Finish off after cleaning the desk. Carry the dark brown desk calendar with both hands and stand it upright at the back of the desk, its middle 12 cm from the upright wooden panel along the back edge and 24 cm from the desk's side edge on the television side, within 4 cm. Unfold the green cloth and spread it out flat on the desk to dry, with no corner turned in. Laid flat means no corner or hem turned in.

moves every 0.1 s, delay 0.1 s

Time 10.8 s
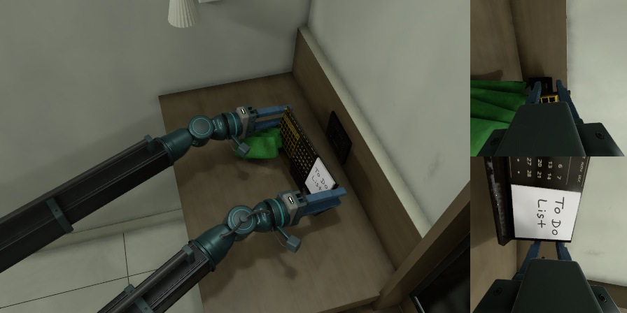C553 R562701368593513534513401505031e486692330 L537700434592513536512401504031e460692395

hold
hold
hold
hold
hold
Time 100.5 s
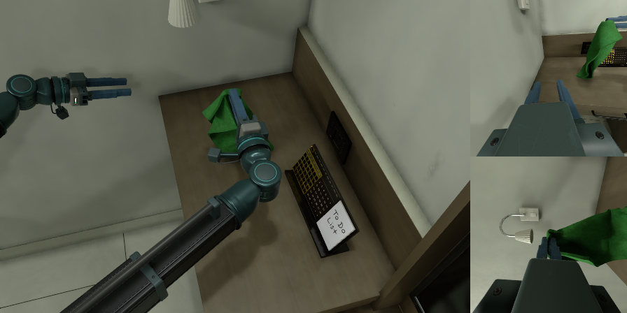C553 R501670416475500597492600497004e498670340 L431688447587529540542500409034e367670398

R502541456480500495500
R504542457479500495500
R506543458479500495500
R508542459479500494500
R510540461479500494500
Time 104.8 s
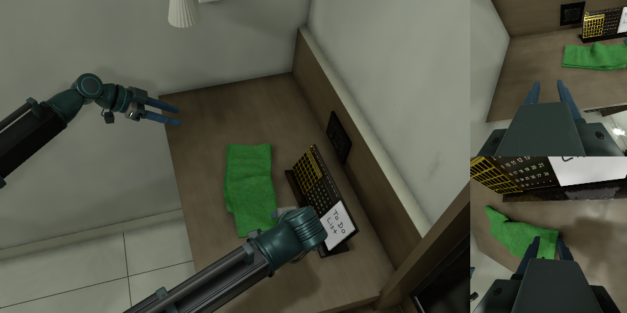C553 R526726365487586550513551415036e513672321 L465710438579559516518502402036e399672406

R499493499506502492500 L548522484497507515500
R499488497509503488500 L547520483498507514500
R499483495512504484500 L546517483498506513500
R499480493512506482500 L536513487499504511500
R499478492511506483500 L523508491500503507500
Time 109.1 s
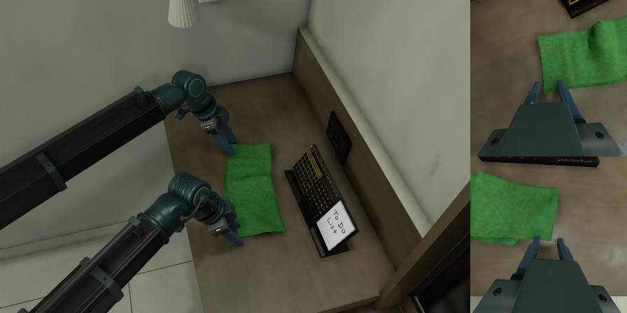C553 R504730359538592508520500402036e464672335 L500729429543590495489500401036e455672414

R500494501501500495500
R502494503501500496500
R502498504500500500500
R502502503499500504500
R502503501499500505500
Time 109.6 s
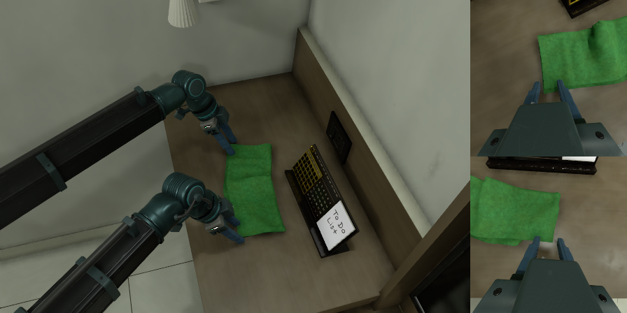C553 R504729360543590509521500402036e462672335 L500729429543590495489500401036e455672414

R500502500499500505500
hold
hold
hold
R499499499500500500464 L499498500500500500464
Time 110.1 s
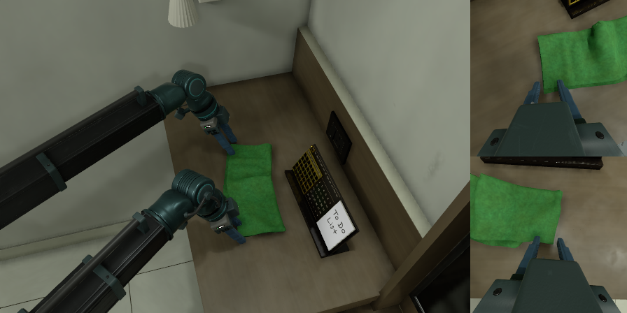C553 R505730361537592508521500402036e466672337 L500729429543590495489500401036e455672414

hold
hold
hold
hold
hold
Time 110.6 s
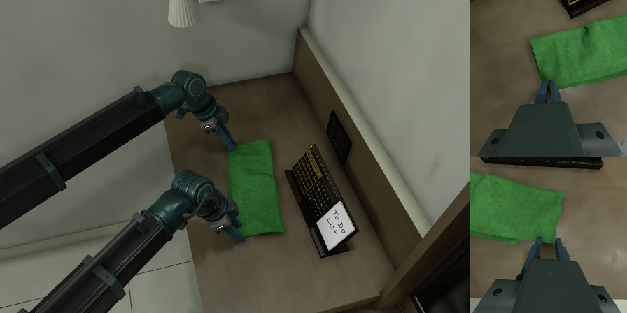C553 R505730361537592508521501402020e466672337 L500729428543590495489500401005e455672414

R500499500
hold
hold
L500499500
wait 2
R500496502501501497500 L500496500501499497500
R500492505503501493500 L500492499501498493500
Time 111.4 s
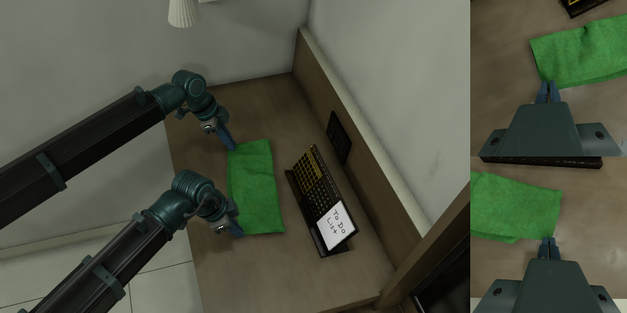C553 R505730361537592508521500402002e466672337 L500729429543590495489500401005e455672414

R499486507505500488500 L499486498502496489500
R498480508507500485500 L499481498503495486500
R498476510508500484500 L499479500504495485500
R498474511509500484500 L499476503504494484500
R497473512510499484500 L499474506505494484500
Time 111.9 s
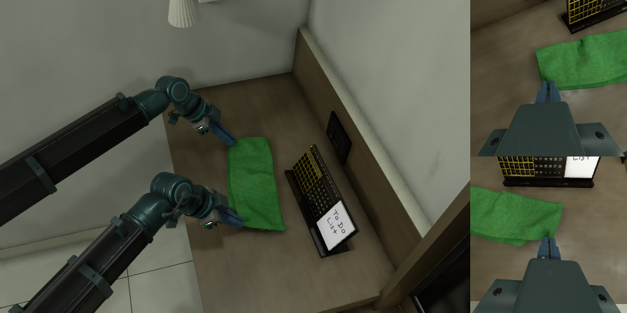C553 R505723365556581516520505402002e455672335 L500722428560580503496506400005e445672408

R497472512511499485500 L498473507505494484500
R497476510509499488500 L498477506504494487500
R498482507506499492500 L498483505503496491500
R499490503503499496500 L499490502502498495500
R499495501 L499495500
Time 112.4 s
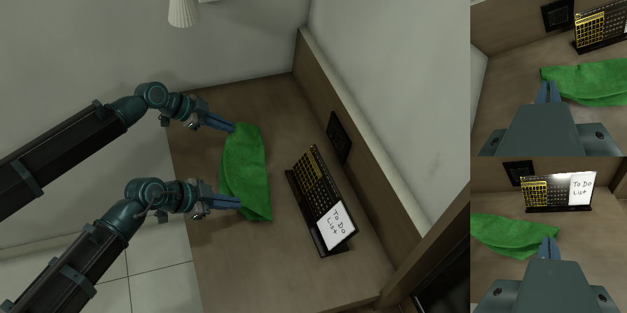C553 R504711370573562528524516404002e445672332 L499711432577562515509513401004e434672403

hold
R499498499500500500500
hold
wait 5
R498503495498501502500 L497505498499500503500
R496508491496501504500 L494512495497501508500
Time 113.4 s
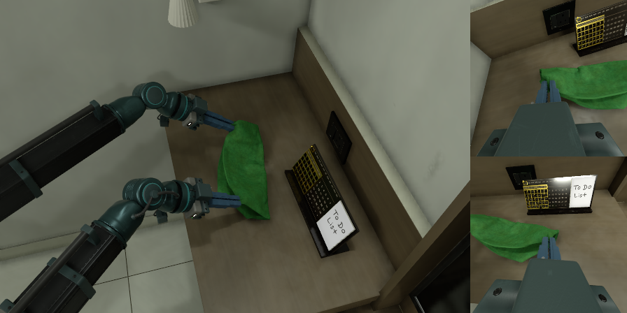C553 R503711370573562529524516404002e444672332 L499711432577562516510513401004e434672403

R495512487494501507500 L491519493495501512500
R493515486493502509500 L489523492493501516500
R493516488493502510500 L490524492493500518500
R493515491493502510500 L491523493493499518500
R495511493494502508500 L493517495494499515500
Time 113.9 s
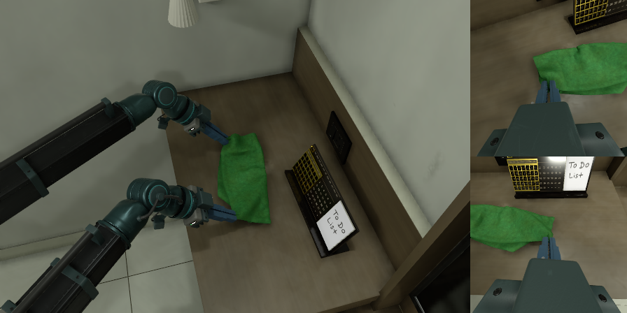C553 R500719364564574519520508402002e446672332 L494723428559581507506504400004e439672405

R496507496496501505500 L495510498496499511500
R497503498498500503500 L497504498
hold
R499498499 L499498499500500500500
hold
hold
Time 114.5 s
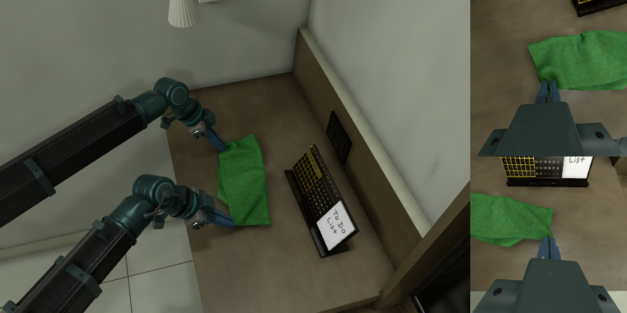C553 R499722363559580514518504402002e449672334 L493728427547588504507500400004e446672407

hold
L499498500500500500532
hold
hold
hold
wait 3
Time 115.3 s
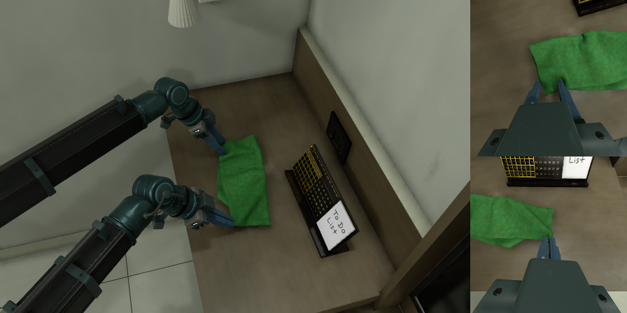C553 R499722363559580514518504402002e449672334 L493728427547588504507500400036e446672407

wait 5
L499496499500500498500
L496492499500500495500
L494490499500500493500
L494489499501500492500
L496490500501500494500
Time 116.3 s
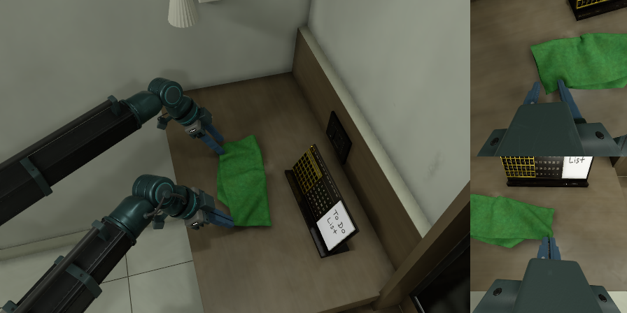C553 R499722363559580514518504402002e449672334 L491726427553585503507500400036e441672406

L498494500500500497500
hold
hold
hold
hold
L500498499500499500471
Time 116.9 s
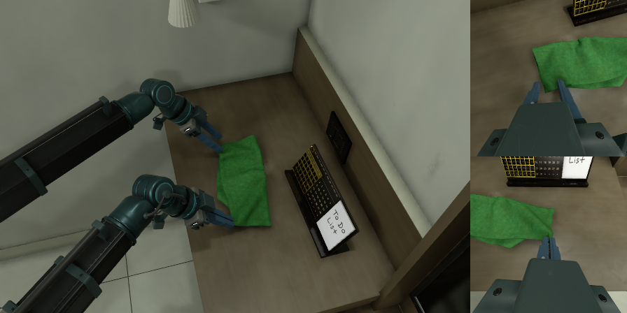C553 R499722363559580514518504402002e449672334 L491724427557582504507500400036e438672406

L501498499500498500500
L503499500500497500500
L503499501500496501500
L503499501500495501500
L503499501500495501500
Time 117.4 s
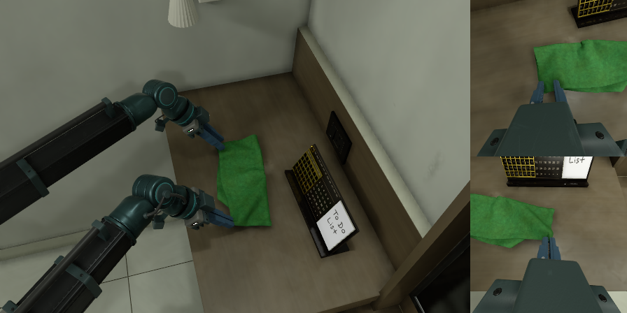C553 R499722363559580514518504402002e449672334 L492724428556582507512500401012e439672405

L502502501500497503500
L501505501500498505500
L501507500499499507500
L499507499499500508500
R498498499 L497504499499500506497
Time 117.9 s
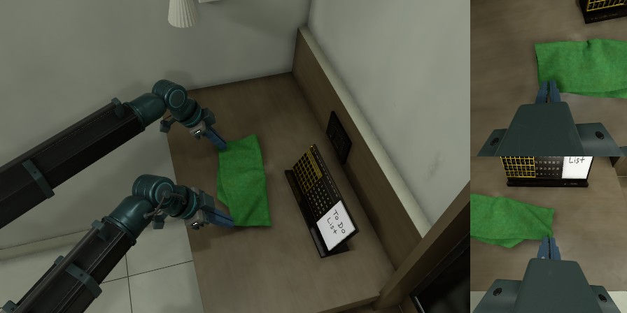C553 R499722363559580514518504402002e449672334 L493727428548587508517500401005e445672405

R495498498 L494501498
R491498498 L490499498500500501500
R489498498 L486499498500500500506
R488498497 L485498498500500500500
R488498497 L486498497
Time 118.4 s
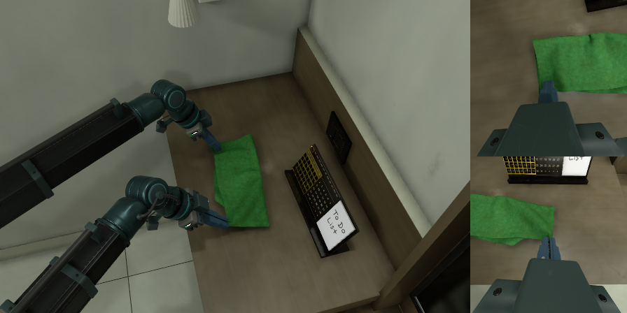C553 R495722362559579514518504402002e446672333 L488728427544589508517500401000e444672404

R490498498 L489498498
R493498499 L492498499
hold
R499498499 L498498499
hold
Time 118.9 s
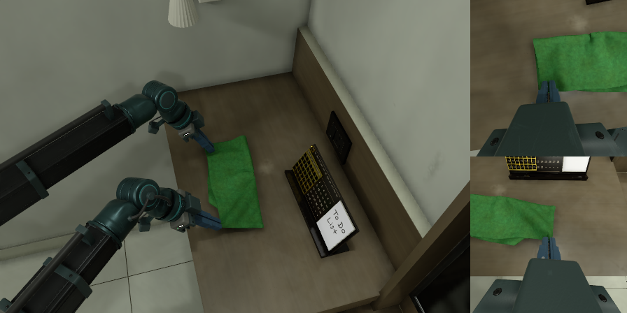C553 R492722362559579514518504402002e442672332 L484728427544589508517500401003e439672403

hold
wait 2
L499496500500500498523
L499493500501500496500
L497492500501500495500
L496493500501500496500
